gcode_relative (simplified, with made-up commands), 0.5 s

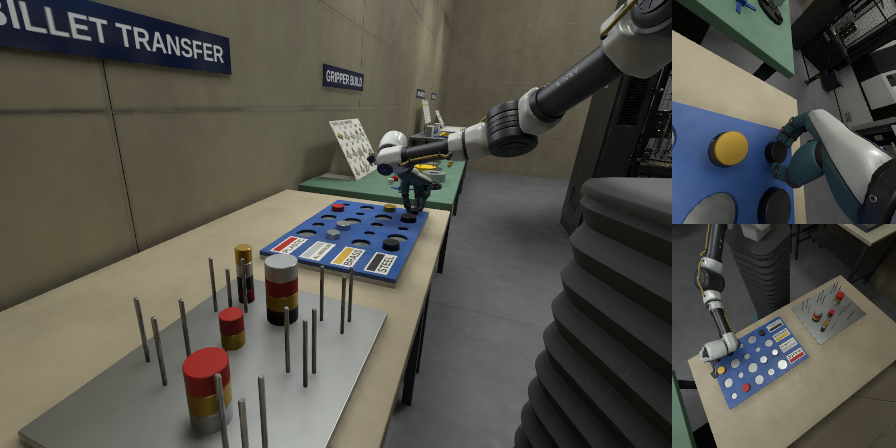R 168 -736 29, -12 15 -98, -77 -64 0, 32, tips 15 22 124, 24 71 125, 6 68 126, -10 43 56, -22 42 51. Base. Camera 463 276 339, -5 -94 -34, -100 4 3

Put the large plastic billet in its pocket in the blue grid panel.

G91 G1 X19.3 Y16.4 Z34.4 A-0.5 B-0.5 C5.7 S62.1
M100 (thumb) -0.1 -10.7 0.1
M100 (index) -1.0 10.3 0.0
M100 (middle) 0.0 12.0 -0.8
M100 (ring) 0.3 -1.9 7.8
M100 (little) 0.5 -1.5 5.6
